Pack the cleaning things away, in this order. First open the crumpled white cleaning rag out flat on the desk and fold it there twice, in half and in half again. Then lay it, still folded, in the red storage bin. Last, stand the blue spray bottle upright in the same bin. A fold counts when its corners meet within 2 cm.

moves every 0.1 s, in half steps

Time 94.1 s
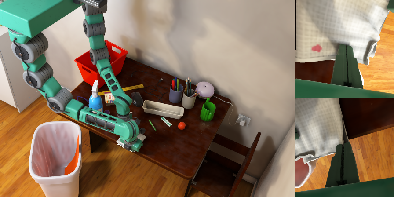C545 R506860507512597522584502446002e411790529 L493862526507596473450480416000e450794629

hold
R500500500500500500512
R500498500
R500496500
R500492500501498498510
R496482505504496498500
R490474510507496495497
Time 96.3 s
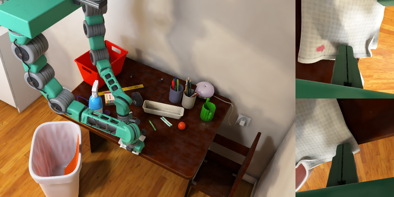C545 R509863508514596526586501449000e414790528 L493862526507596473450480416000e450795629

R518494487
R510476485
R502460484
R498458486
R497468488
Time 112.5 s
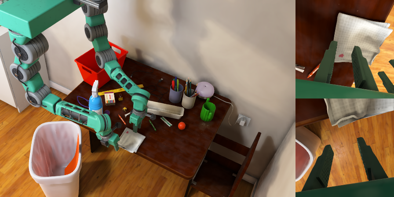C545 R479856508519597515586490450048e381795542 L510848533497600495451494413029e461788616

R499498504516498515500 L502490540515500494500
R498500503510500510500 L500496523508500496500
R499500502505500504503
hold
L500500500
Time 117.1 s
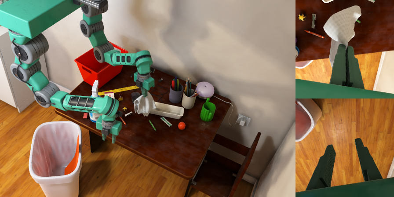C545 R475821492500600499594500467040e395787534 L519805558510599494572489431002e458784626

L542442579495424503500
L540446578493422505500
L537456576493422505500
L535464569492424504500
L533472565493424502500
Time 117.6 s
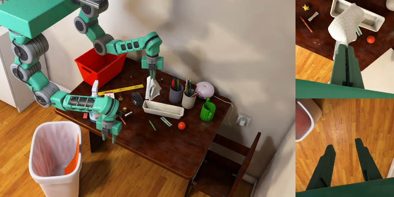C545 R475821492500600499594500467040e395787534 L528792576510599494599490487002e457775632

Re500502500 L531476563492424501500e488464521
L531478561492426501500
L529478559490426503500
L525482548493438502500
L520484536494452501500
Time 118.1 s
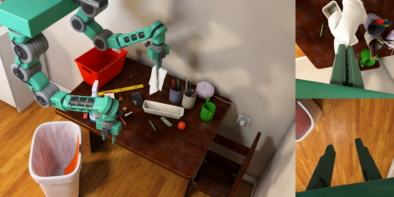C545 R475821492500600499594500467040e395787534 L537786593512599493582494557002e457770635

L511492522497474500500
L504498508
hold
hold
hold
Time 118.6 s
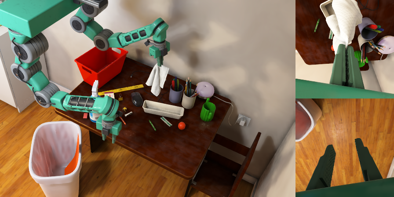C545 R475821492500600499594500467040e395787534 L539784596512599493575495566002e457770636

hold
hold
B496499500
B488499500
B479498500
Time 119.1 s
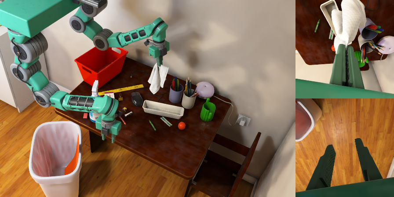C545 R473821492500600499594500467040e393787535 L537784596512599493575495566002e456770636

B470497499
B462495499
B455494499
B448494500
B442494499
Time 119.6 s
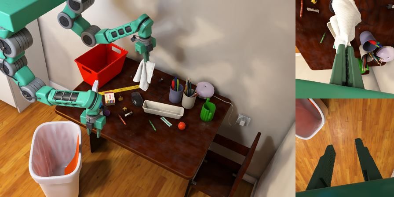C545 R453821501500600499594500467040e373787544 L517784605512599493575495566002e435770645

B438493499
B435492499
B433492499
B431492499
B432492499
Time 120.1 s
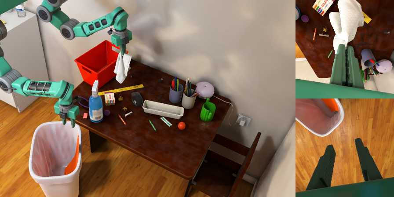C545 R418822515500600499594500466040e340787558 L483785619512599493576495565002e402770659

B433492499
B436493499
B440493499
B445493499
B450494500
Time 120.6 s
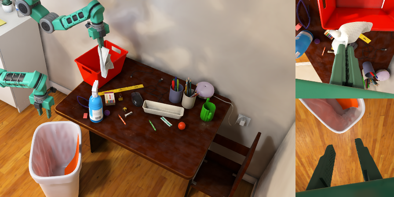C545 R389822528500600499594500466040e307787572 L454785631512599493576495565002e370770673

B457495500
B465496499
B472497499
B481498500
B490499500
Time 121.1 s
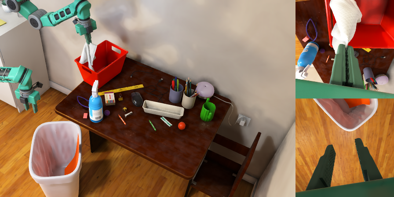C545 R370822536500600499594500466040e291787580 L435785639512599493576495565002e354770680

hold
hold
hold
hold
hold
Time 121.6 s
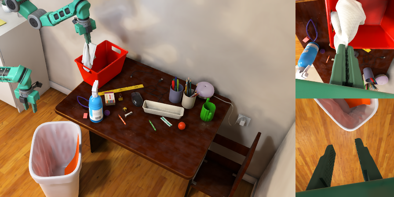C545 R369821536500600499594500466040e290787580 L434785640512599493576495565002e353770680

hold
hold
hold
hold
hold
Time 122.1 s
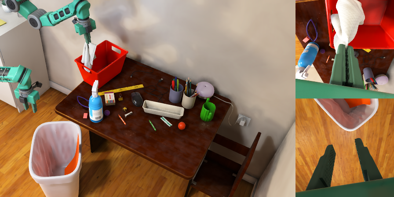C545 R369821536500600499594500466040e290787580 L434785640512599493576495565002e353770680

hold
hold
hold
hold
hold
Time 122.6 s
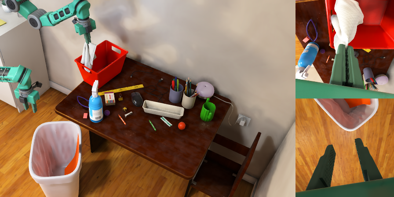C545 R369821536500600499594500466040e290787580 L434785640512599493576495565002e353770680

hold
hold
hold
hold
hold
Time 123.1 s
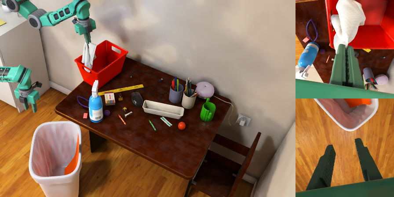C545 R369821536500600499594500466040e290787580 L434785640512599493576495565002e353770680

hold
hold
hold
hold
hold
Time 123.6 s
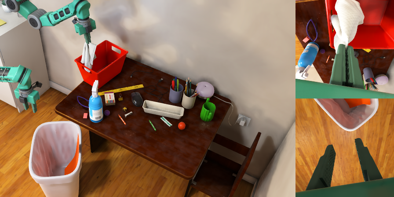C545 R369821536500600499594500466040e290787580 L434785640512599493576495565002e353770680

hold
hold
hold
hold
hold
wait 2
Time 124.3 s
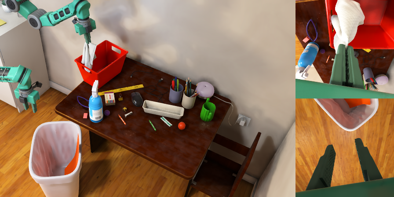C545 R369821536500600499594500466040e290787580 L434785640512599493576495565002e353770680

hold
hold
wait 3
L500498500
L507484501498502496500
L514468498495504491500
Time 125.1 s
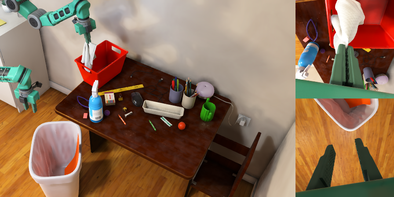C545 R369821536500600499594500466040e290787580 L434783640513599493576495564002e354770680

L520454498494504488500e507490498
L522448497494504485500e508486496
L522446497494504485500e511490496
L521448499494504485500e514496496
L517458498494504488500e511496496
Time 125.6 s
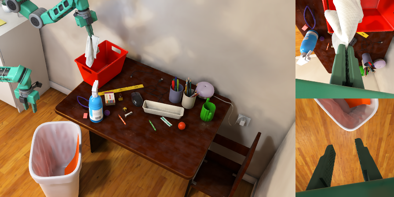C545 R369822536500600499594500466040e290787580 L439772639524596487578489562002e356767679

L511470499496502492500e508498496
L506486499498502496500e504498498
Le501500498
hold
L500500500
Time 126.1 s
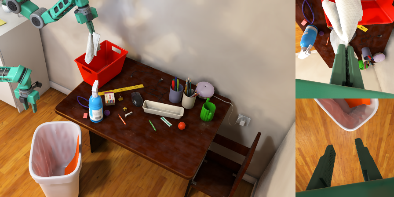C545 R369822536500600499594500466040e290787580 L441766639528595484578486561002e357767679

hold
B501500500
B505501500
B513502500
B522502500
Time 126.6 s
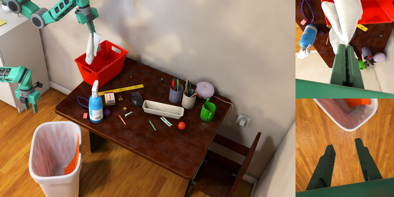C545 R371822536500600499594500466040e292787579 L443766638528595484578487561002e360767678

B531503501
B538505501
B546506501
B553506501
B558507501
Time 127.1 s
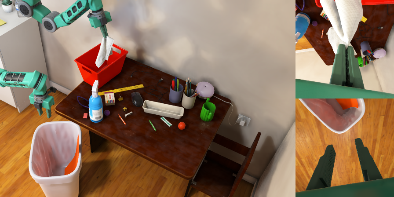C545 R392822527500600499594500466040e313787570 L464766629529595484578486561002e380767669

B562507501
B566508501
B568508501
B568508501
B568508501
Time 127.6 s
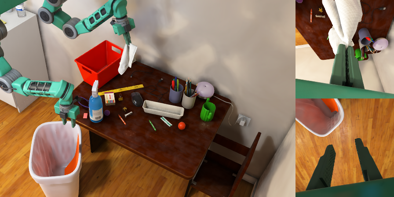C545 R426821512500600499594500467040e347787555 L498766615529595484578487561002e413767655

B566508501
B563508501
B559507501
B554506501
B549506501
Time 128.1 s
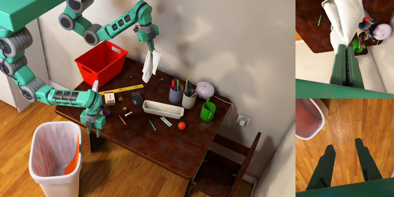C545 R458821499500600499594500467040e378787542 L529766602529595485578487561002e445767642

B541505501
B533504500
B525503500
B517502500
B508501501
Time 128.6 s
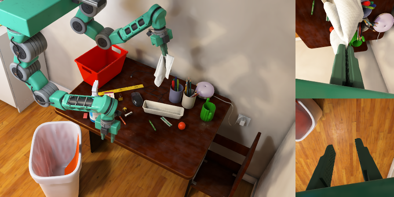C545 R474821493500600499594500467040e394787535 L545766596529595485578486562002e460767635

hold
hold
hold
hold
hold
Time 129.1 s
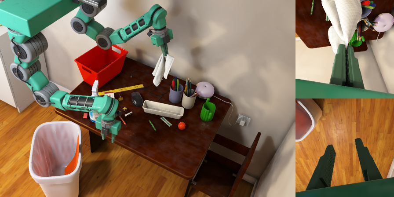C545 R474821493500600499594500467040e394787535 L545766596529595485578486562002e461767635

L496508479506518499500
L494516457511538499500
L493522435514554498500
L492524427517566498500
L490528420518572497500
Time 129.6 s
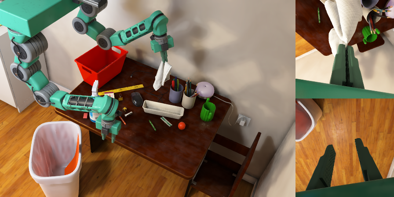C545 R474821493500600499594500467040e395787535 L544770586525596485592482535002e462766632

L489528417518574497500
L488528419518572497500
L488530419520572498500
L489530417518572497500
L491532418518572497500
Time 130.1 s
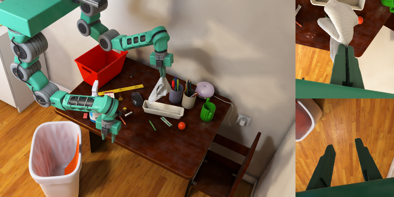C545 R474821493500600499594500467040e395787535 L541779562517598489590480460002e466762623

L492536420517574495500
L494540418512574494500e511490463
L495544419511574493500e510494465
L495546419509574492500e510498465
L496550418508576493500e511500463
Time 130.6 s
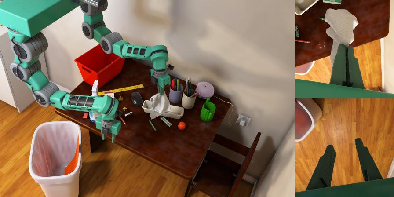C545 R474821493500600499594500467040e394787535 L539788543515599492549485414002e470759613

L496548418508574493500e513496462
L496548418508574493500e511490460
L497548421506574492500
L497548423506570492500
L496542431505564494500
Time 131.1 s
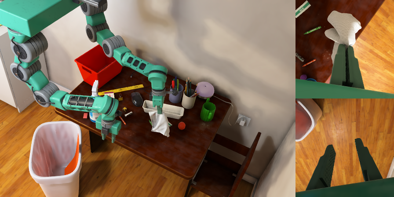C545 R474821493500600499594500467040e395787535 L537803520514599490477494403002e473756601

L500532446504550495500
L500520464502534497500
L501510483501516498500
hold
hold
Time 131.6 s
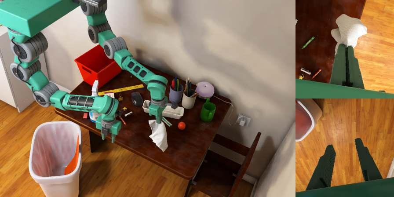C545 R474821493500600499594500467040e395787535 L537808511513599489451497413002e475754596

hold
hold
hold
hold
hold
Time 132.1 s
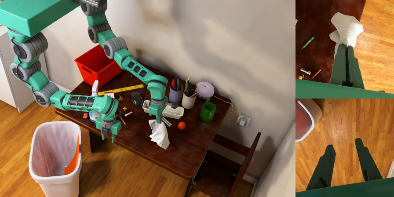C545 R474821493500600499594500467040e395787535 L537808511513599489451497413002e475754596

hold
hold
hold
hold
L487518507502502501500
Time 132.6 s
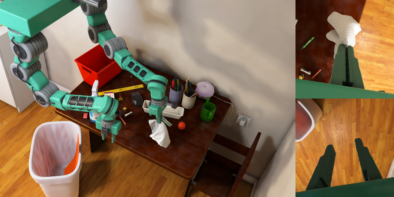C545 R474821493500600499594500467040e395787535 L537808511513599489451497413002e475754596

L473534517
L460550524505500504500
L456552526505500504500
L455556528505500504500
L456556529505500504500
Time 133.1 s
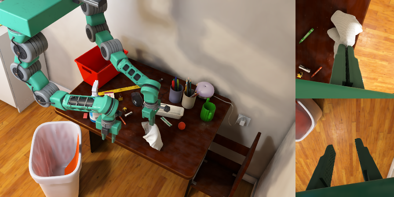C545 R474821493500600499594500467040e395787535 L529818516511599492451498413002e469762602

L459558532506500505500
L467556532503502505500
L475558534501502508500
L486558537500500510500
L497554539498500509500
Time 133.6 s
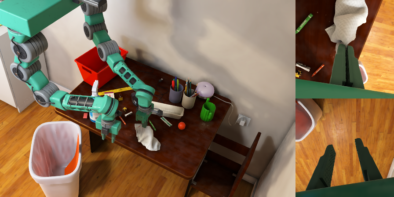C545 R474822493500600499594500467040e395787535 L520833525505600494451498413002e465769609

L502552540498500509500e496516527
L504550539495500509500e497514526
L507550539495500509500e500516526
L509546537494500508500e498516524
L509540533495500506500
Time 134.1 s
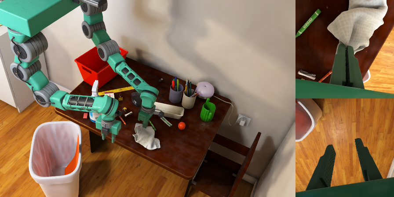C545 R474821493500600499594500467040e395787535 L521848536497599491451490413002e465774616

L509538533495500506500
L511534532493502505500
L512532530492502504500
L512528527492500504500
L510528526493500505500
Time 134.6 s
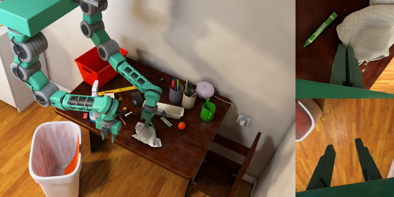C545 R474821493500600499594500467040e394787535 L524857544492598485451483414002e464777621

L510524523495500503500
L506514512
L502504504
hold
hold
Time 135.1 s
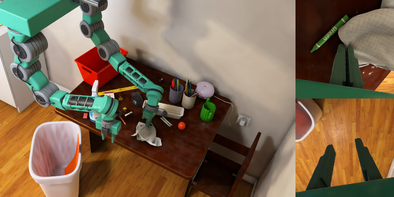C545 R474821493500600499594500467040e394787535 L525860547490598482452480415002e464778622

L500500500500500500520
hold
hold
hold
hold
hold
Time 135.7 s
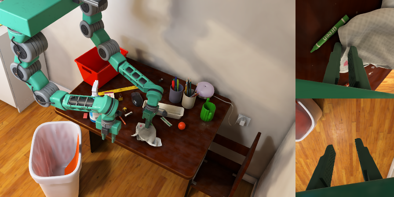C545 R474821493500600499594500467040e394787535 L525860547490598482452480415019e464778622

hold
hold
L500496500
L502482504
R502500501500500500503 L505462507
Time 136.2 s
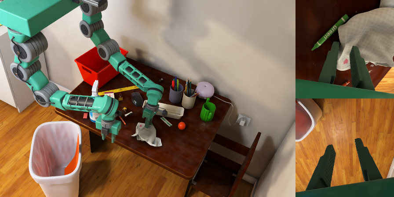C545 R474821493500600499594500467040e394787535 L525859548490598482452480415022e464778623

R508502503500502500503 L508444506501500498500
R517506508500506500506 L509432502505500497504
R533512516500512500500 L511424493512500494500
R547516525501518498507 L514418483517500491507
R550516527501518498500 L516422480519498492500
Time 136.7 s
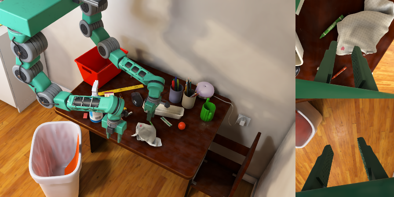C545 R482824497500600500591500458049e398787534 L528838546496600491451490413029e464773621

R543514524500516500500 L512436484516498492500
R530512516500512500500 L507452491512500494500
R521508512501508498500 L503468492508500496500
L502484494504500498500
L501494498503500500500
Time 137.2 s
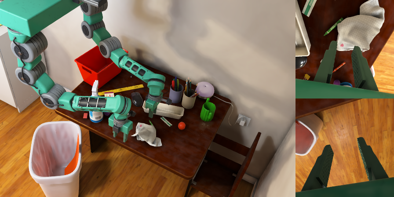C545 R488826500500600500587500451049e403788533 L530829544500600499452499413029e467768616

R500500500
hold
L498502499
L488512493500494500500
L471526485500486500500
L453540478500478500500
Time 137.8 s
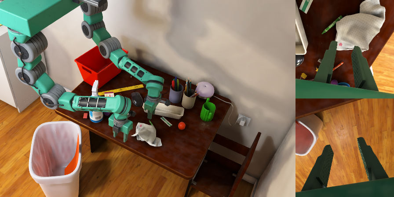C545 R488827500500600500587500451049e403788533 L527831543500600500456500410029e466769615

L444548474500472500497
L437554470500468500500e477518500
L434558468500468500496e478516498
L435560469500470500500
L444558474500472500500
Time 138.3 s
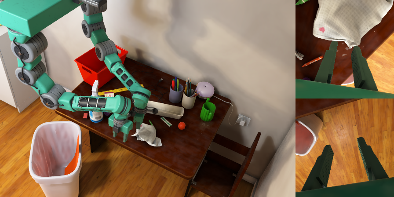C545 R488827500500600500587500451049e403788533 L511846535500600501482501402026e461774614

L462554480498480499500
L479552488498488499500
L491548495
L498542499
L500536500
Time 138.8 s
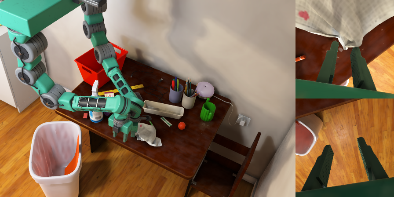C545 R488827500500600500587500451049e403788533 L505859532500600500492500400025e460777613

L500532500499500502489
L501520498
L502512501500500500475
hold
L496510502
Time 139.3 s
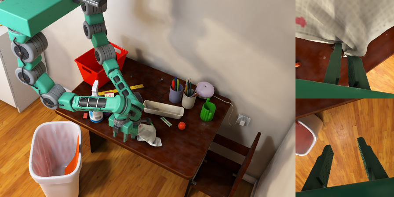C545 R488827500500600500587500451049e403788533 L506863532500600500492500400014e460778612

L497510500
hold
hold
hold
L498486509500508500500
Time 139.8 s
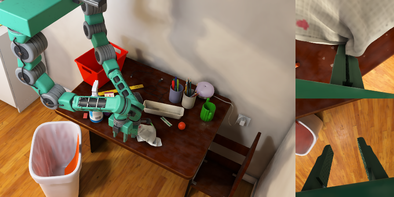C545 R488827500500600500587500451049e403788533 L505864532500600500492500400002e460778612

L499462514500518500500
L502442520499526502500
L507434523502534501500
L515432535502550501500
L521430547502566501500
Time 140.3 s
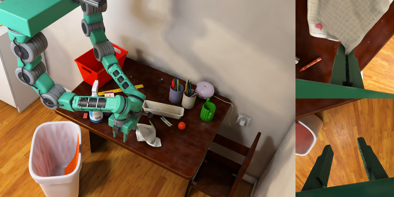C545 R488827500500600500587500451049e403788533 L506852536500600499470499404002e458776618

Re500502500 L526436557502574501500e492476532
R502502504e500504500 L528444558501576498500e494474531
R508504506e504500501 L529456559501578498500e495486519
R514510514 L531472563502578501500
R524516522 L533490565502578501500
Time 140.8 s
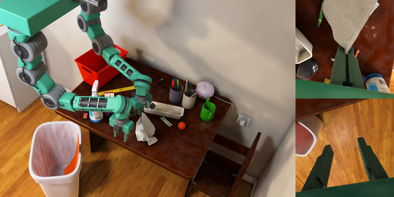C545 R489828501500600500587500451049e404788533 L514837553500600500413500450002e455772627

R530518529500500500497 L536506567500580500500
R535522533 L536518564500576500500
R535524533 L535522561500574500500
R532520528498500499500 L529520551501560498500
R522514520 L521514537501544498500
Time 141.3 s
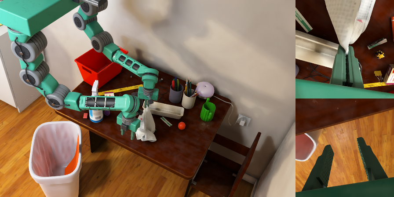C545 R498833509500600500587500451046e409788534 L523840569500600500401500514002e454772633

R511506512 L511508522500524500500
hold
hold
hold
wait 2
R500502503500498500495
